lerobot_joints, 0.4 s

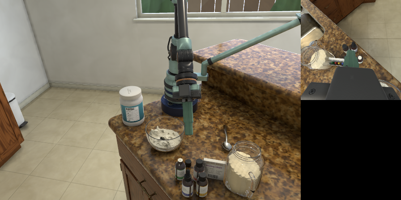R joints -12 -5 139 4 17, 421 93 187, 65 14 -74, 0 -98 -19, 0. Camera 1000 152 640, -83 -24 -51, -25 97 -6
{"j1.pos": -12.4, "j2.pos": -4.6, "j3.pos": 139.0, "j4.pos": 3.7, "j5.pos": 16.6, "grip.pos": 0}

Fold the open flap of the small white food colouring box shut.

{"j1.pos": -17.6, "j2.pos": 4.0, "j3.pos": 135.2, "j4.pos": -0.3, "j5.pos": 20.1, "grip.pos": 0}
